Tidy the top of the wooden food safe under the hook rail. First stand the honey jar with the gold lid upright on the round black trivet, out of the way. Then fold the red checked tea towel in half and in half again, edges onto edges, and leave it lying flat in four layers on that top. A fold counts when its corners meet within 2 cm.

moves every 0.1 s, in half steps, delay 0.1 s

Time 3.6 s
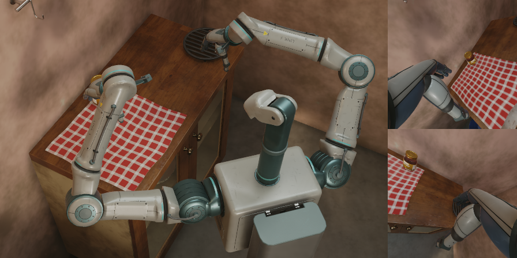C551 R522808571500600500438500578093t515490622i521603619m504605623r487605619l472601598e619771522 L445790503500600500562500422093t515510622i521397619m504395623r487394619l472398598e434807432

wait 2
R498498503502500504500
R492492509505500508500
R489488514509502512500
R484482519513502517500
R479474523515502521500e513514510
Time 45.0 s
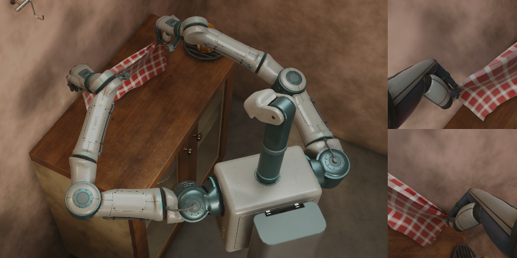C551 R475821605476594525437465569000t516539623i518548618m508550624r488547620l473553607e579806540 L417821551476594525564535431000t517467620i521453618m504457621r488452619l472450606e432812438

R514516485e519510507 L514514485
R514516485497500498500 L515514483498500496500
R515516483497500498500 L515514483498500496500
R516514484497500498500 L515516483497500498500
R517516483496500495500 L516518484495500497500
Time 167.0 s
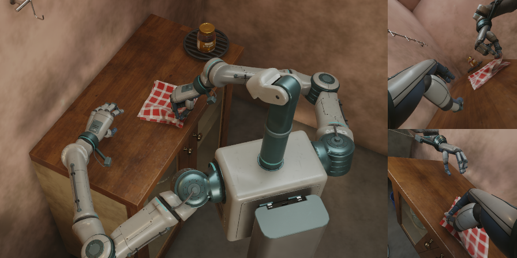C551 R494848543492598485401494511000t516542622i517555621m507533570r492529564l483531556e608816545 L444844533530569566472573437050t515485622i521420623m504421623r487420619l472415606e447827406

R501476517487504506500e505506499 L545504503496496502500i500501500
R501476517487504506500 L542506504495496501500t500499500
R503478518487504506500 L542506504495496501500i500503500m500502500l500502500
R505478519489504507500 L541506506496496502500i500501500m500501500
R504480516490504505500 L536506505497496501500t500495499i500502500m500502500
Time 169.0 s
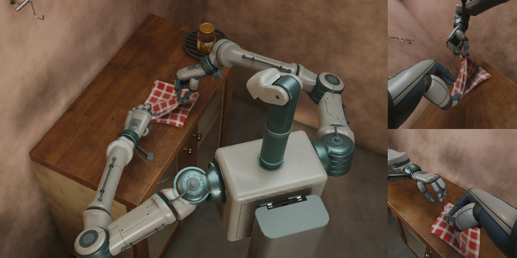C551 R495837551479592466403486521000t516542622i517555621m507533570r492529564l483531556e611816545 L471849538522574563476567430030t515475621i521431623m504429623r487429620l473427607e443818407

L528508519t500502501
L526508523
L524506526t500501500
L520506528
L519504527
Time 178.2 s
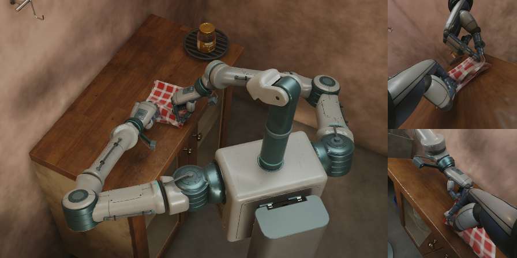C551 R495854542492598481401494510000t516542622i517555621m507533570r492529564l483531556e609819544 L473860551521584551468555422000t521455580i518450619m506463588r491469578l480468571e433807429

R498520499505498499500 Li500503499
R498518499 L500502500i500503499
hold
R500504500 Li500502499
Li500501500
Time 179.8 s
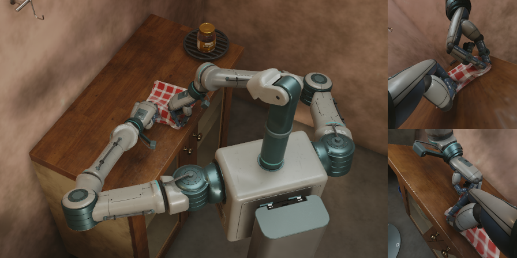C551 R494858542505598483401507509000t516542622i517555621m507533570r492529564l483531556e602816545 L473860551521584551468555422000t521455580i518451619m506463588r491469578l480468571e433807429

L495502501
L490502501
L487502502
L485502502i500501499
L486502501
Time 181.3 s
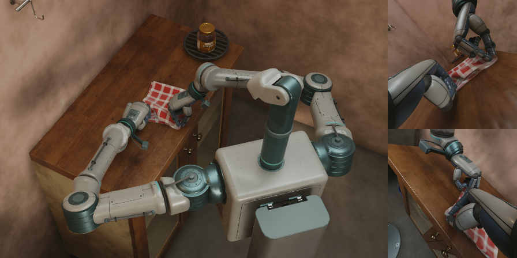C551 R494858542505598483401507509000t516542622i517555621m507533570r492529564l483531556e602816545 L467860550521584551468555423000t521455580i518452619m506463588r491469578l480468571e433807428

hold
Li501506497
Li501506497
hold
Li501505498
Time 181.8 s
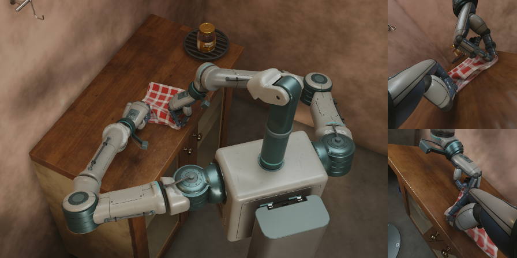C551 R494858542505598483401507509000t516542622i517555621m507533570r492529564l483531556e602816545 L466859550521584551468555423000t521455580i519456617m506463588r491469578l480468571e433807428

Li501505498
Li501505497
R500500500503500502500 Li501505497
R503496499506500506500
R504492498507500509500
R504490498507500509500 Li500506497
R503492499506500506500e513508498
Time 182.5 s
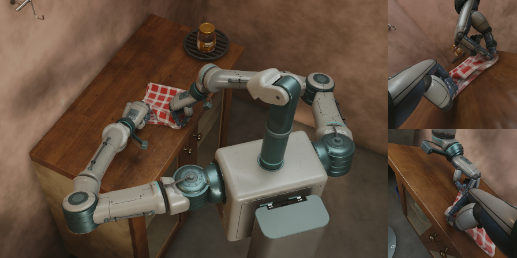C551 R495857542502599487400503509000t516542622i517555621m507533570r492529564l483531556e605816545 L466859550521584551468555423000t521455580i520458616m506463588r491469578l480468571e433807428

hold
Li501505498
hold
hold
Li502505497
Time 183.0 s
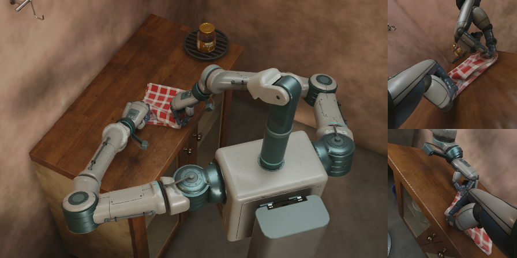C551 R495856542499599489400500509000t516542622i517555621m507533570r492529564l483531556e606817545 L466859550521584551468555423000t521456580i519459616m506463588r491469578l480468571e433807428

hold
R496502502 Li501504498
Li500502499
hold
hold
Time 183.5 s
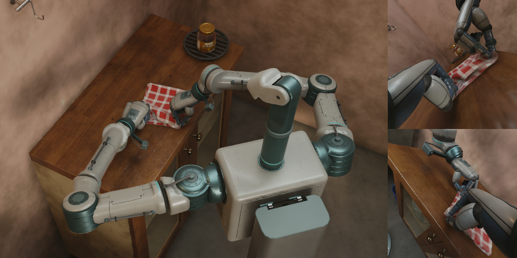C551 R495856542499599489400500509000t516542622i517555621m507533570r492529564l483531556e606817545 L466859550521584551468555423000t521456580i519459615m506463588r491469578l480468571e433807428

Li500501499
Rt502518492i503484494
Rt500507496i501493498m500500504r499500502l500500502
Rt499489500i498510502m500501506r499500506l500500506
Rt498477500i497520502m500503514r499502511l499501512
Rt499477500i497523502m500503512l500500507
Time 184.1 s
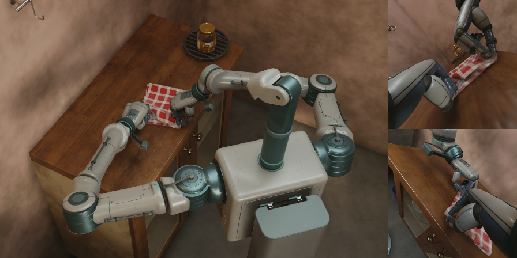C551 R495856542499599489400500509000t516537621i517559622m507533575r492528569l483531560e606817545 L466859550521584551468555423000t521455580i519458615m506463588r491469578l480468571e433807428

Rt499486500i498513500m500503510r500502506 Li500502499
Rt500495500r500501503l500501502
Rl500501505
Li500503499
Rl500501502
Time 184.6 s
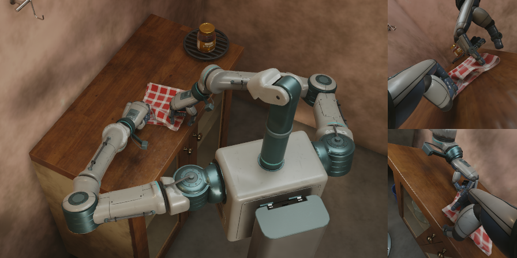C551 R495856542499599489400500509023t515519622i515576623m507537587r491531577l482532569e606817545 L466859550521584551468555423000t521455580i519458615m506463588r491469578l480468571e433807428

Rl500501501
hold
Rl500500501
Li500502499
hold
R500494500 Li500501499
R503488499502500501500
R504484498504502500500
R504482498 Li500501500
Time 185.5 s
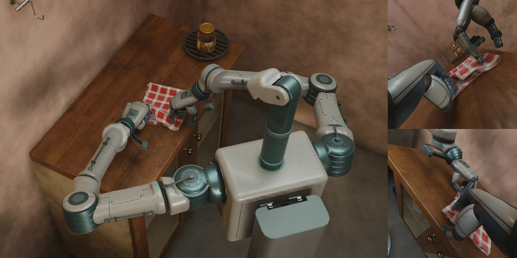C551 R495855542499599490400500509023t515518622i515576623m507537587r491531578l482532570e606817545 L466859550521584551468555423000t521455580i519458615m506463588r491469578l480468571e433807428

R504482498503504499500
R503482499503504499500
R503484499503502499500
R503488499503502499500 Li500500499
Li499500500
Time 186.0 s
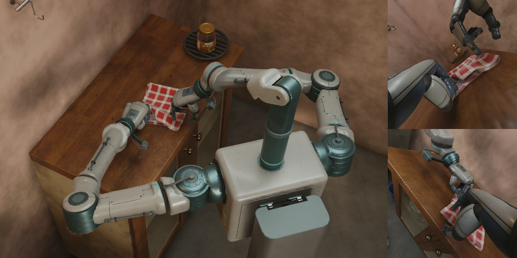C551 R496850541499600493401500512023t515518622i515577623m507537587r491531578l482532570e607813545 L466859550521584551468555423000t521455580i519458616m506463588r491469578l480468571e433807427

R499498502
hold
hold
R495502513t500492500i500508500e493506500 Li499500500
R489502526501502498500t500483500i500518498 Li499499500
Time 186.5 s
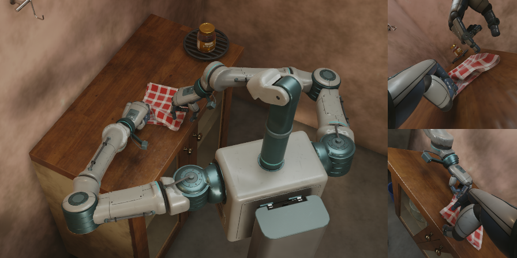C551 R497849541499600494401500513023t515518622i515577623m507537587r491531578l482532570e608812545 L466859550521584551468555423000t521455580i519458616m506463588r491469578l480468571e433807427

R485502533501504498500t500483500
R483502536503504499500 Li499498500
R482502541503504499500e479502499
R482500545504506498500 Li499499500
R480502544504506498500 Li499500500
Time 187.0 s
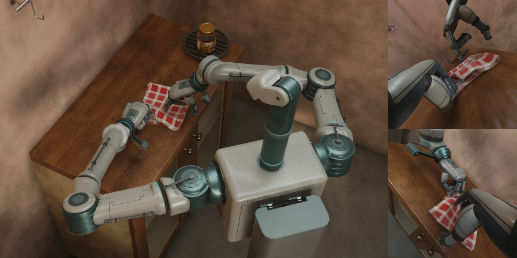C551 R493849550500600496401501516050t515501622i515594621m507537587r491531578l482532570e603812546 L466860550521584551468555422000t521455580i519457616m506463588r491469578l480468571e433807427

R479502546503506499500e475500499 Li500501500
R478504552501506498500 Li500502500
R479512555501506498500 Li500503499
R480518553503506499500e470508496
R482522545503504499500
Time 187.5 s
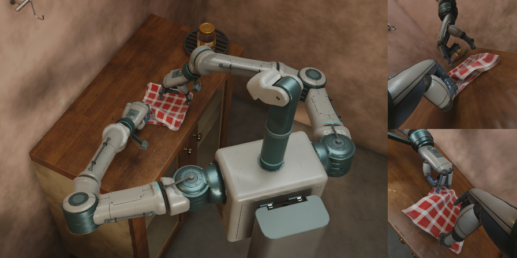C551 R488850563502600497402503521050t515500622i515594621m507537587r491531578l482532570e595811545 L466859550521584551468555423000t521455580i519458616m506463588r491469578l480468571e433807427

R486524531501504498500
R492526516501504498500
R498528508
R498528503
R497518501
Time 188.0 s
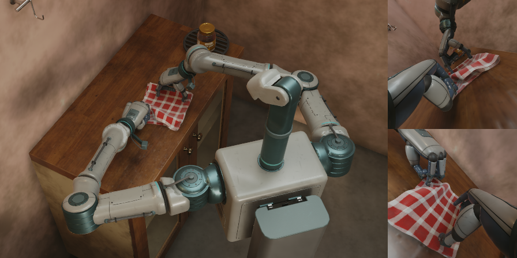C551 R485857570503600498403504524050t515500622i515594621m507537587r491531578l482532570e590814544 L466859550521584551468555423000t521455580i519458616m506463588r491469578l480468571e433807427

Rt500502500i501506499
Rt500510501i501499501m500499498r500500498l501500499
Rt501518500i501491502m500498496r500499496l501499496
Rt501522499i501484503m500498496l502499496
Rm500498496r500499496l502499496
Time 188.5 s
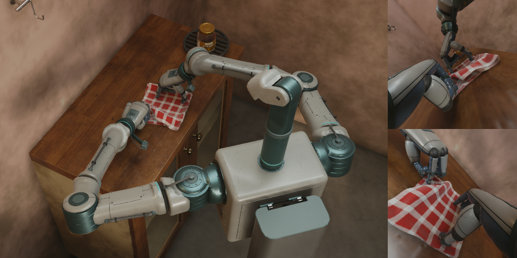C551 R485858570503600498403504524045t515505622i515594621m507536585r491531577l482532568e590814544 L466859550521584551468555423000t521455580i519458616m506463588r491469578l480468571e433807427

Ri500491501m500498496r500499496l502500496
Ri500495500m500498496r500499496l501499496
Rt500499500i500499500m500499496r500499496l501499496
Rt500499500i500499500m500499496r500499496l500500497 Li500503499
Rt500501500i500498500r500499496l500501499
